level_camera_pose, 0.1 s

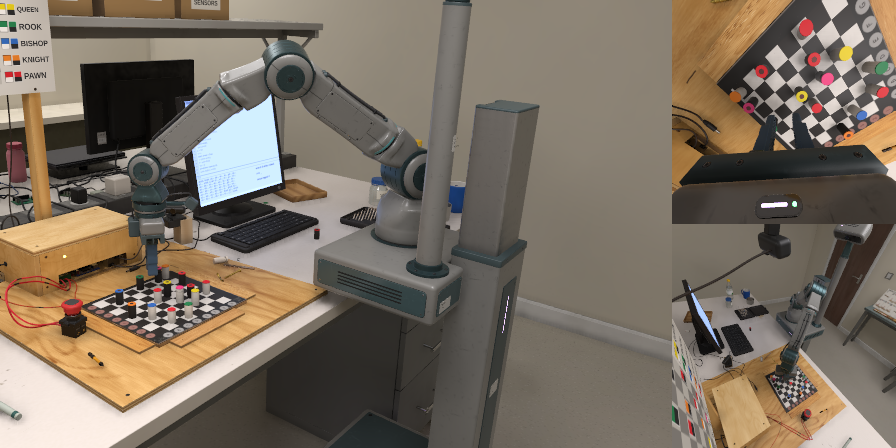R -373 552 1251, -1 100 -1, 36 -1 -93, 23. Base. Camera 622, 2 33 95, 100 -6 0
R407638563499600499536499407023 B500500500

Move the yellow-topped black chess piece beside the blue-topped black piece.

R414639559500600499552499414023
